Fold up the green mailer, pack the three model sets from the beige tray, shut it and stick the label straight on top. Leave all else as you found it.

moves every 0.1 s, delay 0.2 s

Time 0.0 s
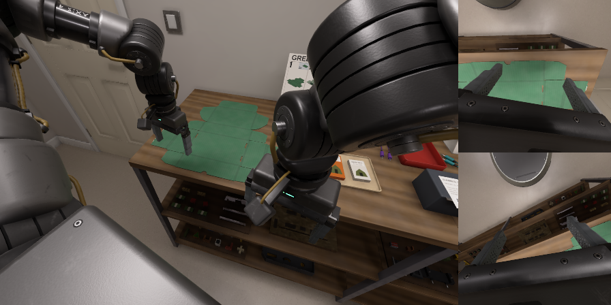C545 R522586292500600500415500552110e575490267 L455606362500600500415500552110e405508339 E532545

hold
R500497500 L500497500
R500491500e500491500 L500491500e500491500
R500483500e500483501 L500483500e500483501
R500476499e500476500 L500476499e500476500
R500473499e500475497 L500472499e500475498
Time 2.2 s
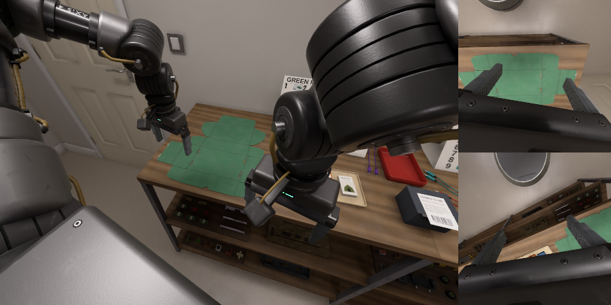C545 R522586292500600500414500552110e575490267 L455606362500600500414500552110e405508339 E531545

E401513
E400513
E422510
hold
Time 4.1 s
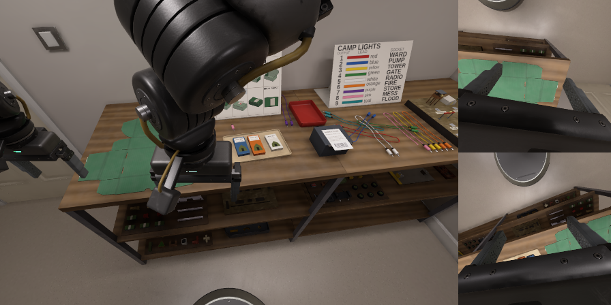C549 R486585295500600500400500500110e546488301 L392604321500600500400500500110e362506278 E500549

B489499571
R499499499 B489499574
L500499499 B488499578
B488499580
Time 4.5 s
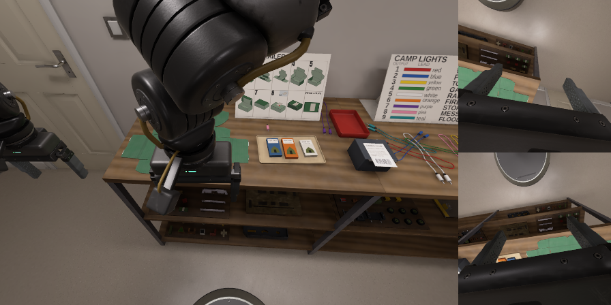C549 R486585295500600500400500500110e546488301 L392605321500600500400500500110e363506279 E500549

B488499580
B488499580
B488499578
B489499573
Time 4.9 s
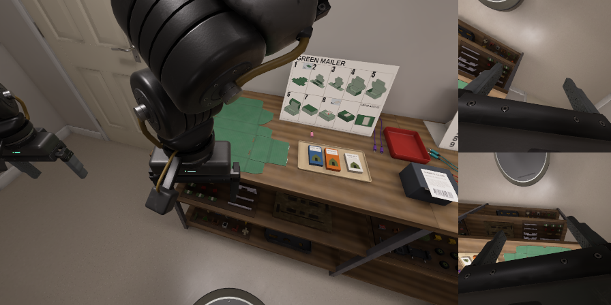C549 R485585295500600500400500500110e546488301 L392604321500600500400500500110e363506279 E500549

B490499568
B490499563
R502500501 B491499558
B493499550
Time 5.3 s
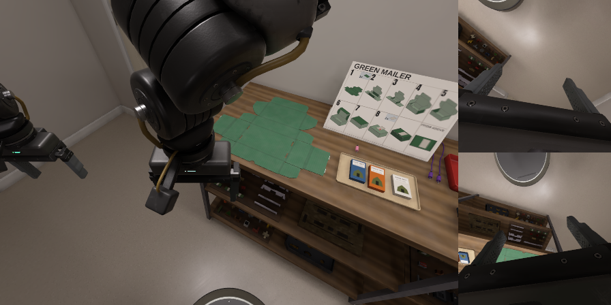C549 R485585295500600500400500500110e546488301 L392604321500600500400500500110e363507279 E500549

L501500501 B494499542
B495500533
B496500523
R502500501 L502499501 B498500514
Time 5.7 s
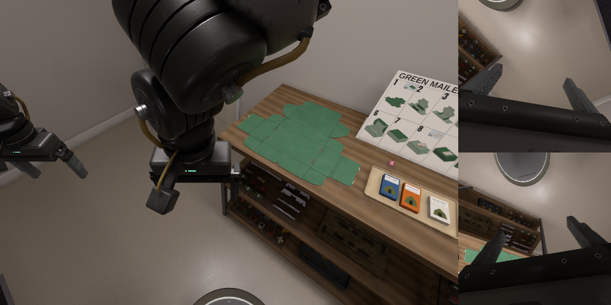C549 R486585296500600500400500500110e545488302 L392605321500600500400500500110e362507277 E500549

L502499501 B501500506
B507500503
B517500504
B528500508
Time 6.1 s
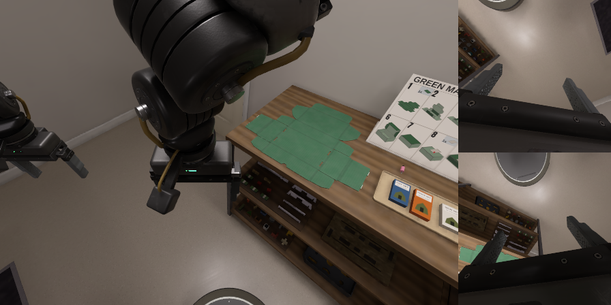C549 R486584296500600500400500500110e544488302 L392604321500600500400500500110e361506275 E500549

L500502504 B538500512
B546500514
R500501503 B553501515
B560501518
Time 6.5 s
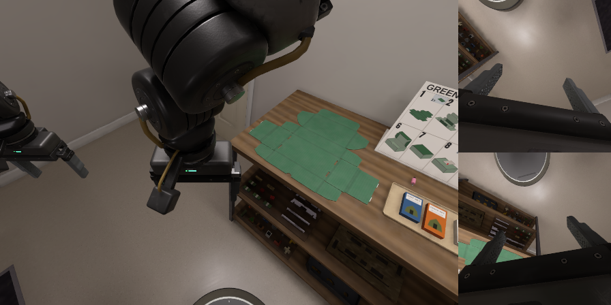C549 R486584296500600500400500500110e544488300 L392604321500600500400500500110e361506274 E500549

B564501517
B567501517
B567501518
B566501517
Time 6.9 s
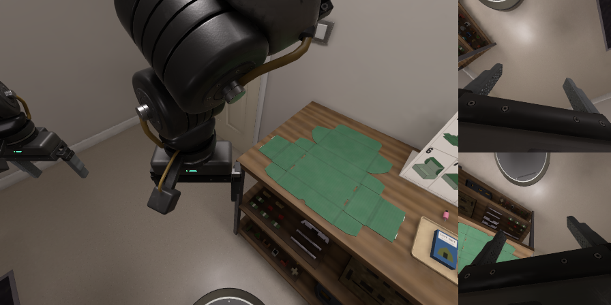C549 R486585296500600500400500500110e544488298 L392604321500600500400500500110e361506273 E500549

B563501516
B558501515
B550501513
B544501511
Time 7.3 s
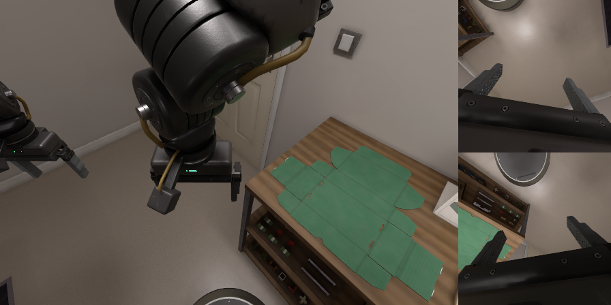C549 R486585295500600500400500500110e544488298 L392605321500600500400500500110e361506272 E500549

B534500508
B524500505
B514500504
hold
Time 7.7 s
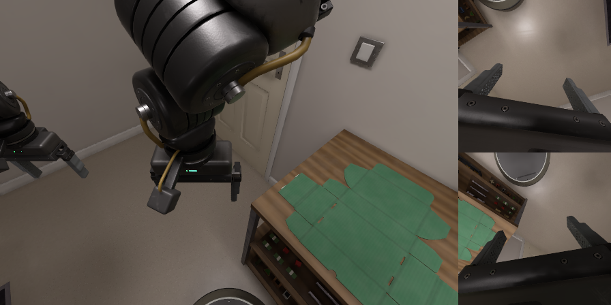C549 R486585295500600500400500500110e544488299 L392605321500600499400500500110e361506273 E500549

hold
hold
hold
hold
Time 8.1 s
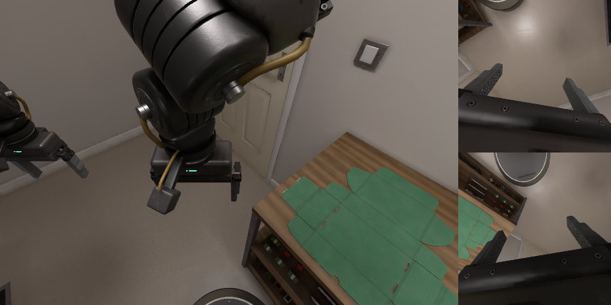C549 R486585296500600500400500500110e544488302 L392604321500600500400500500110e361506275 E500549

hold
hold
hold
hold
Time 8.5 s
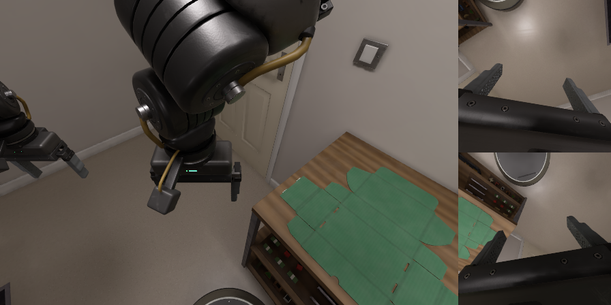C549 R486585295500600500400500500110e544488301 L392604321500600500400500500110e361506275 E500549

B500500495
B500500487
B500500476
L502500501 B499500465
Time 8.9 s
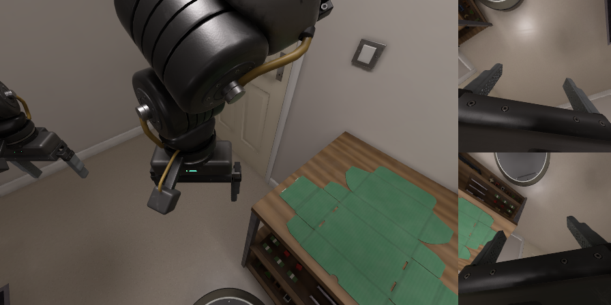C549 R486585296500600500400500500110e544488302 L392604321500600500400500500110e361506275 E500549

R502500500 B499500455
B499500447
R502500500 B499500440
L501499501 B498500434
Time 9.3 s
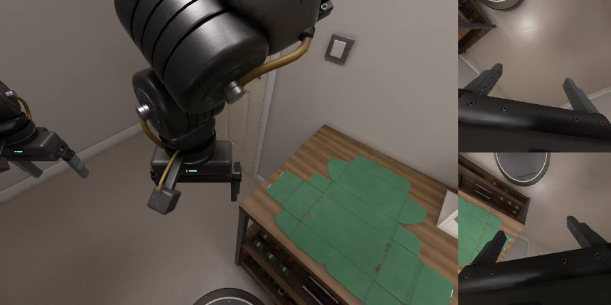C549 R486585296500600500400500500110e542488303 L392605321500600500400500500110e360506273 E500549

B498500429
B498500425
B498500421
L501500500 B498500420
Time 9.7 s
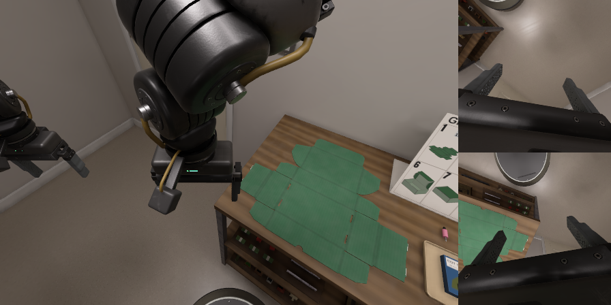C549 R486585296500600500400500500110e542488303 L392604321500600500400500500110e360506271 E500549

B499500421
B499500422
B498500427
B498500431
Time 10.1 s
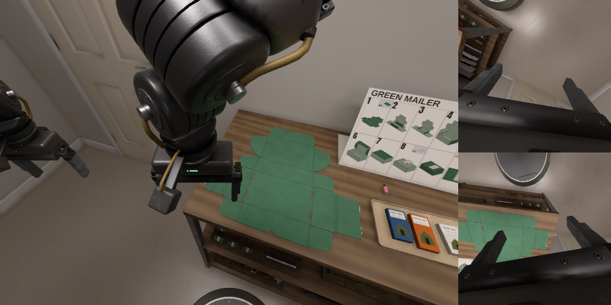C549 R486585296500600500400500500110e542488303 L392604321500600500400500500110e360506271 E500549

B499500438
B499500445
B499500452
L499500499 B499500460
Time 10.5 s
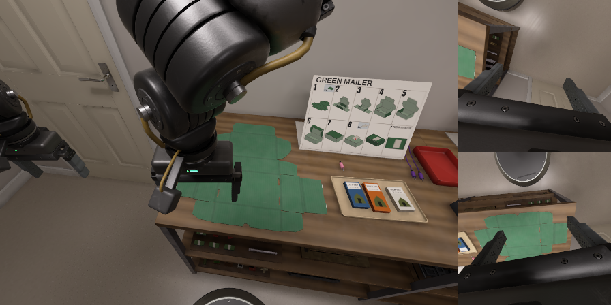C549 R486585296500600500400500500110e542488303 L392604321500600500400500500110e360506273 E500549

B499500471
B499500481
B500500491
R498500499 L498500498
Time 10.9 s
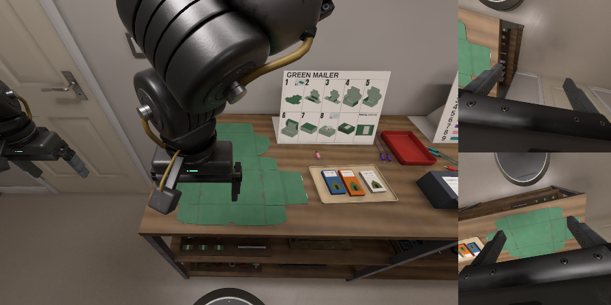C549 R486585295500600500400500500110e543488302 L392604321500600500400500500110e361506274 E500549

hold
hold
hold
hold
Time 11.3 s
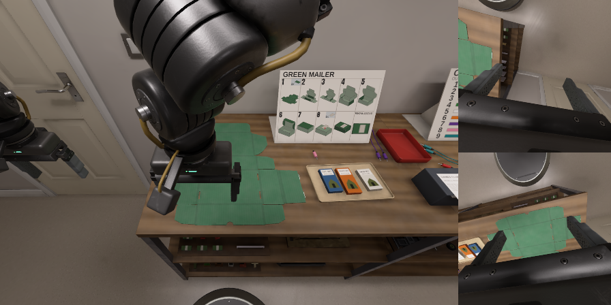C549 R486585295500600500400500500110e544488302 L392604321500600500400500500110e361506275 E500549

R503506504500519501460
R504512509500537502460
R506515512499546503460
R506515512499547503460
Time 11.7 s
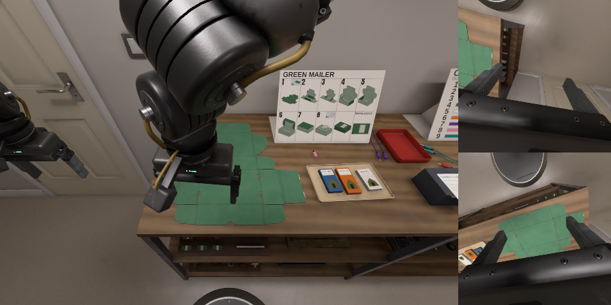C549 R486586297499600500401499517100e544489303 L392604321500600500400500500110e361506275 E500549

R507515510498547502460
R507515509498547502460e509515513
R507516509498546502460e509514512
R507516509498546502465e509515512
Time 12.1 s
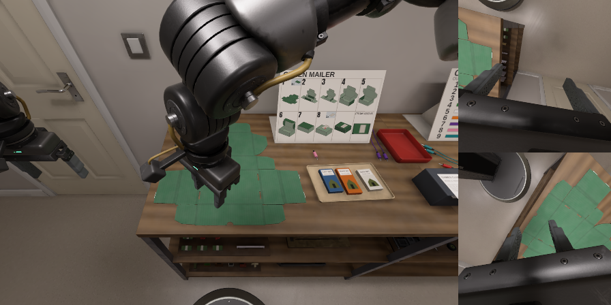C549 R489593301496600500434497575043e548497310 L392604321500600500400500500110e361506275 E500549

R507516508497546502500e509517512
R508517508497547502500e509518512
R508518507497546501500e509518512
R508518506496546501500e509518511
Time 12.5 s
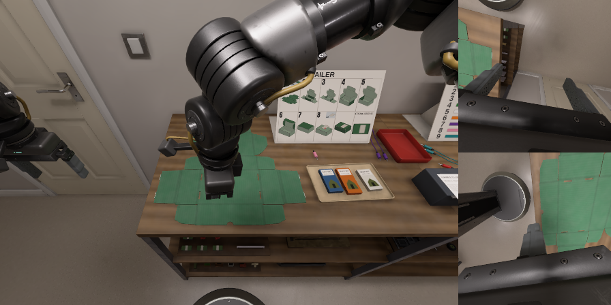C549 R492600304493600500495500600000e552503315 L392605321500600500400500500110e361506275 E500549

R509518505496547501500e509518510
R510518506496547501500e510517509
R510518505496546501500
R510518504496546501500
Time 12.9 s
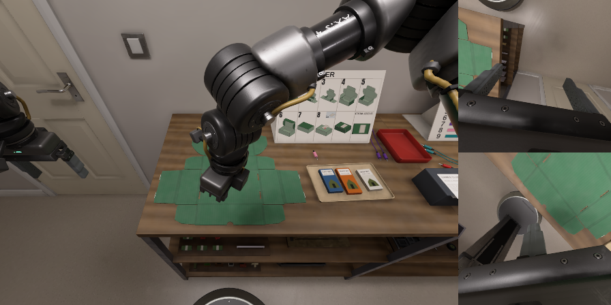C549 R495607307491600500558505581000e556511319 L392604321500600500400500500110e361506275 E500549

R510519503496547501500
R511520503496547501500
R511520502495547500500e509518507
R511519501495547500500e508517506
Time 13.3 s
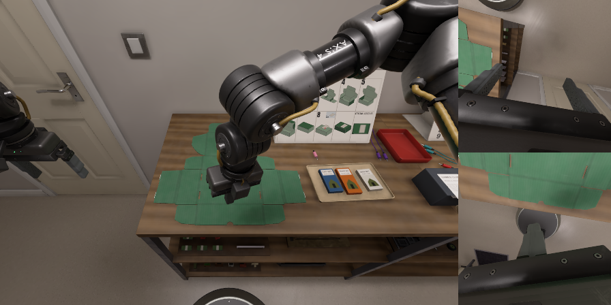C549 R499615308489599500596510528000e560519323 L392604321500600500400500500110e361506275 E500549

R511519500495546500500e507517505
R511520500495546500500e508518505
R511520499495546500500
R512520498495546500500
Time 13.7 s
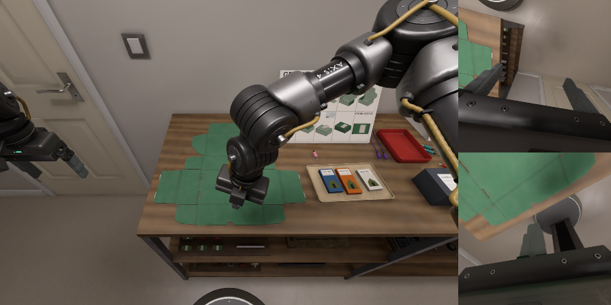C549 R504623309489599500592510462000e563527326 L392604321500600500400500500110e361506275 E500549

R512520498495546500500
R512520497495547500500
R512520496495547500500e506518502
R512519495496544500500
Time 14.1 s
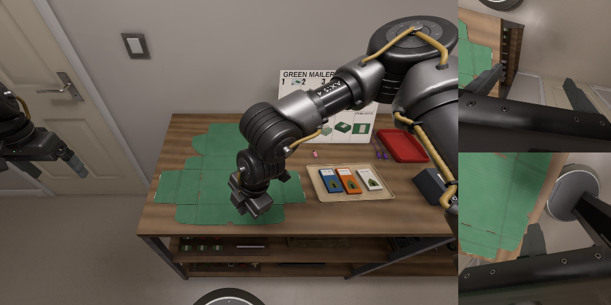C549 R508631308489599500548505413000e567535328 L392604321500600500400500500110e361506275 E500549

R508512496497528500500
hold
hold
hold
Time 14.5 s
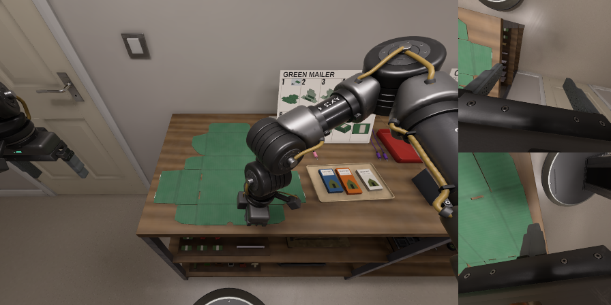C549 R512638307489599500500500400000e570542329 L392604321500600500400500500110e361506275 E500549

hold
L499500499
L498499498500500499500
L496498497500500498500e495500491
L494498495501501497500e494499487
L493498494501501496500e492500484
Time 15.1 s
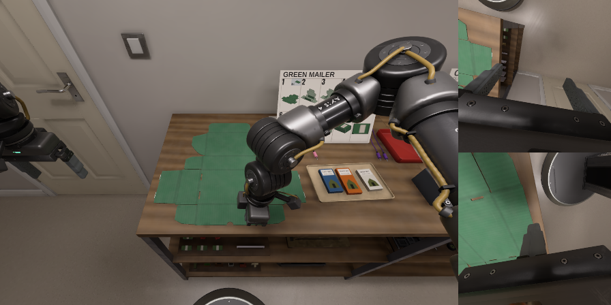C549 R512638307489599500501500400000e570542328 L391604320501600500400501500110e360507274 E500549

L493498493501501494500e490502481
L493498492502502493500e489503478
L494498491502503492500e487505475
R500500500 L494499489503503491500e487508474
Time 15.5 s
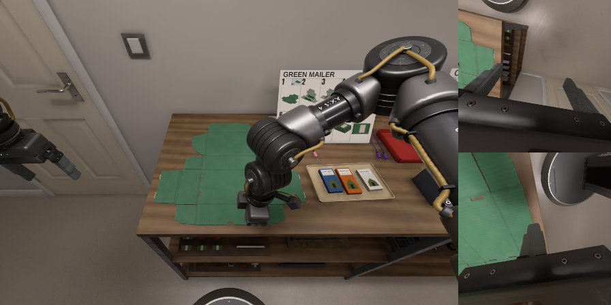C549 R512638307489599500501500400000e570542329 L389603318507600501400507501110e357507268 E500549

L496500489503503489500e486511472
L498501490504504488500e485514471
L501503491505505487500e485518472
L503505492507506486500e485523472
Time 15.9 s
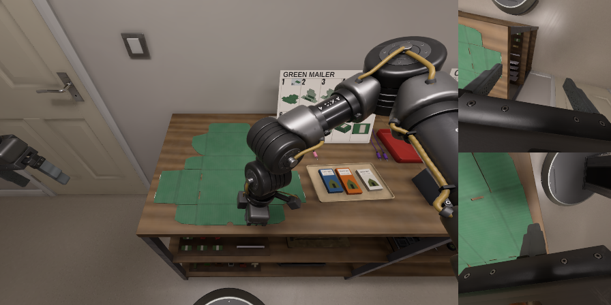C549 R512638307489599500501500400000e570542329 L387603314520598504402520506110e352510257 E500549

L505508494508506486500e484529472
L506511498509506485500e484536476
L508515502510505485500e485545480
L511520507510504486500e488550488
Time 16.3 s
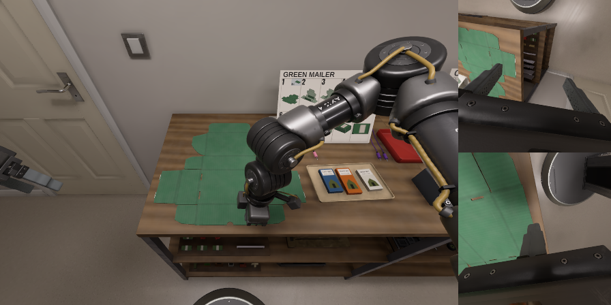C549 R512638307489599500501500400000e570542329 L387605311539591511409538517110e345519245 E500549

L515525512509504487500e489556495
L521530517509505487500e493560505
L528532521508506488500e498561514
L536532525507507490500e503561526
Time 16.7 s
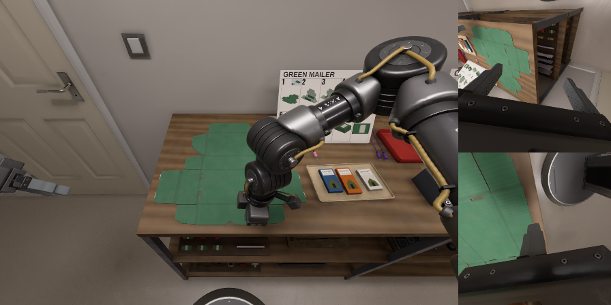C549 R512638307489599500501500400000e570542329 L392613314558579519420552529110e340540239 E500549

L544530527507509492500e509556533
L552527529508512493500e514548543
L557523529508515495500e519540550
L561517528508517498500e524532555
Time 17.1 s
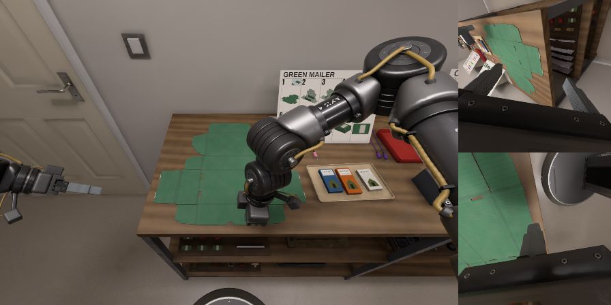C549 R512638307489599500501500400000e570542329 L406626323572566520433560543110e341565249 E500549

L562513526509518500500e528523557
L562510523509518502500e531513558
L559506521510519504500e534504558
L555503519511520506500e536495557
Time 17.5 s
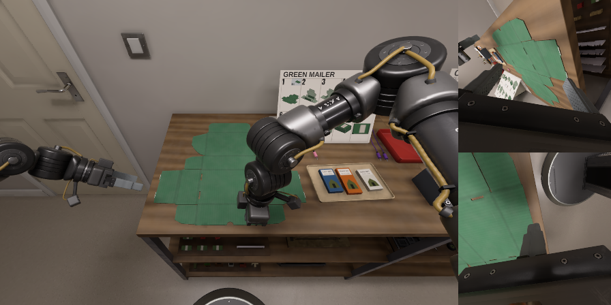C549 R512638307489599500501500400000e570542328 L431634335579561509449557564110e351579271 E500549

L551502518511520508500e539489555
L545502517511518510500e539481551
L538501517511517512500e540477546
L530500517511516513500e540475541
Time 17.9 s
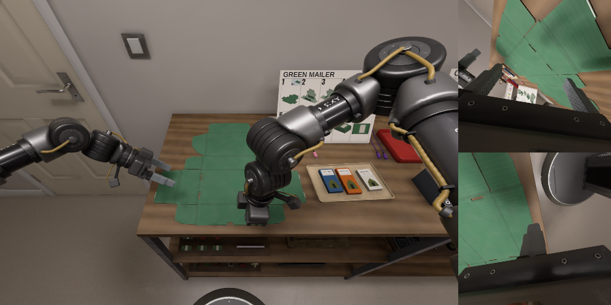C549 R512638307489599500501500400000e570542329 L454636343575566497466542584110e366578295 E500549

L524499517511515514500e540473536
L517498517510513514500e536472528
L513497517510511514500e535472525
L509496517509510513500e533473521
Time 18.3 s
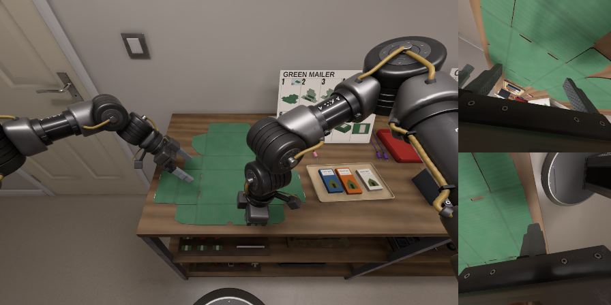C549 R512638307489599500501500400000e570542328 L467637350560579492482524596110e382568313 E500549

L506495516509508512500e527477514
L503495514508507510500e522481511
L502496511506505508500e518483509
L501496509504503506500e514486507
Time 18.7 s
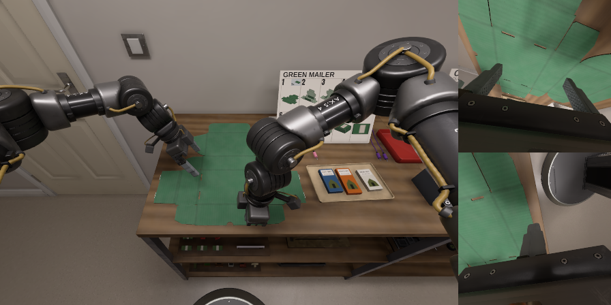C549 R512638307489599500501500400000e570542329 L471635357544590495494508599110e395557321 E500549

L500497506503502505500
L500498503
hold
hold
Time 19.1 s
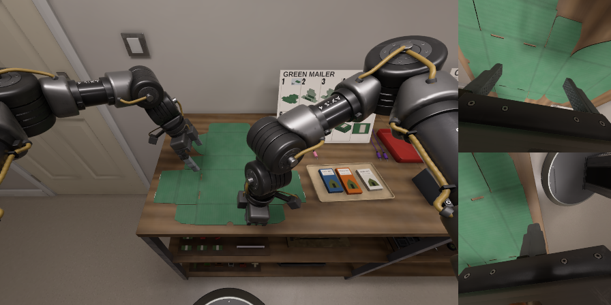C549 R512638307489599500501500400000e570542328 L472634361535594499499501600110e402551324 E500549

R495508498497500498500 L521510500500500500470
R491517497494500496500 L542519500
R490522496492500495500 L553525499
R492521498492500495500 L553525500
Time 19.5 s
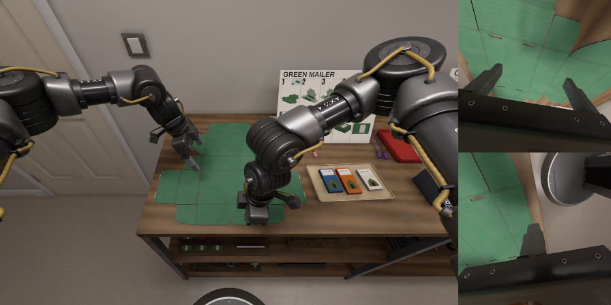C549 R511639307490599499501499400000e569543329 L474635362534594500499500600110e405552325 E500549

R493518498493500496500 L551525500
R494516498495500497500 L547524499e546515502
R495516498497500498500 L533527498
R496515499497500498500 L517528499
